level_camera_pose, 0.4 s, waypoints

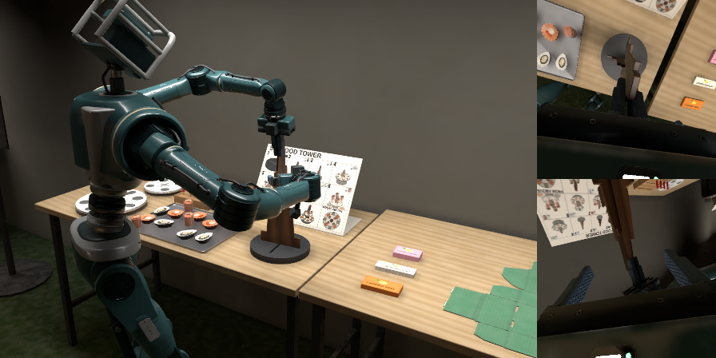R 66 472 1404, -19 19 96, -98 0 -19, 110. L 34 432 1549, 9 98 19, 89 1 -46, 6. Base. Camera 1543, 0 32 95, 100 0 0
R516618601481519596402500481110 L509608637509598519589501454006 B500500500

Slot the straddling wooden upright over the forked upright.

R516639601482532593402500481110 L509629638509598519589501454000
